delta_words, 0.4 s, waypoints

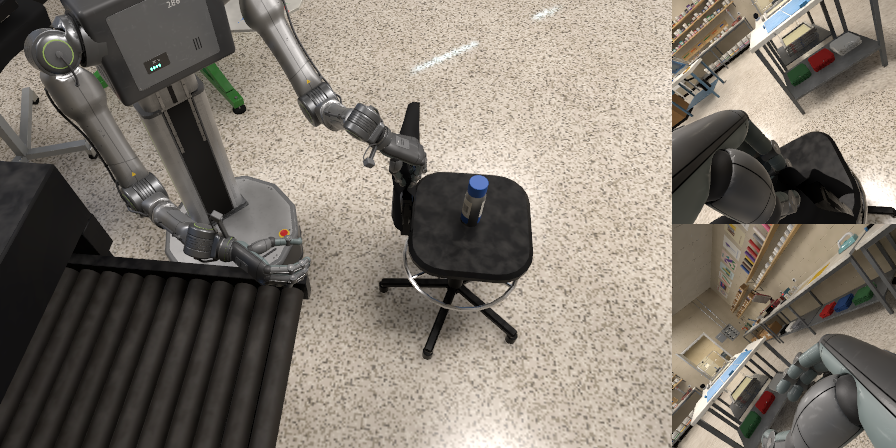R -160 1097 681, 92 18 34, 35 0 -94, 44, tips 18 25 148, 25 87 149, 5 87 149, -15 88 145, -33 90 130. L 123 1161 939, 4 100 0, -100 4 0, 3, tips 18 -42 148, 25 -62 149, 5 -63 149, -15 -65 144, -33 -71 130. Camera 2145, -5 82 57, 100 7 0

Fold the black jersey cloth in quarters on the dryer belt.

R right 0 open 1t500500500i500500500m500500500r500500500l500500500 L up 17 tipnear 1 cw 1 tipright 3 close 3t501492498i499505498m500502499r500500500l500500500
